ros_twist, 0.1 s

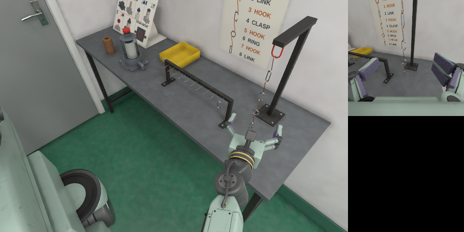R 748 -101 232, 92 39 -7, 39 -92 -1, 120. Base. Camera 316 -281 738, 38 54 -75, 78 -62 -5

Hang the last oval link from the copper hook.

twist: {linear: {x: -0.037, y: -0.050, z: 0.160}, angular: {x: 0.07, y: -0.16, z: 0.36}}
gripper: {position: 0.120}
cmd_vel: {linear: {x: 0.000, y: 0.000}, angular: {z: 0.00}}
